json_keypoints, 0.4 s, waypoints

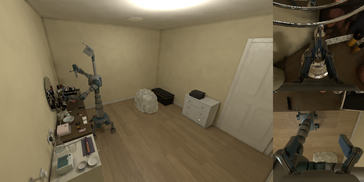R 312 -227 548, 0 0 -100, 0 -100 0, 96. L 644 -159 123, 65 -58 -48, -67 -75 0, 13. Base. Camera 397 2218 1170, -48 -79 -39, -86 51 2
{"right": {"points": [312.2, -227.3, 668.3, 311.7, -169.0, 548.5, 311.7, -285.0, 548.1]}, "left": {"points": [565.8, -88.7, 180.3, 633.3, -171.0, 122.5, 655.2, -146.4, 122.6]}, "base": [0.0, 0.0, 0.000]}

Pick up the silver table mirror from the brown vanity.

{"right": {"points": [309.9, -226.7, 668.8, 309.8, -168.6, 548.9, 309.8, -284.6, 548.8]}, "left": {"points": [499.7, -46.6, 320.4, 567.4, -128.8, 264.0, 581.8, -114.3, 264.0]}, "base": [0.1, 0.0, 0.000]}
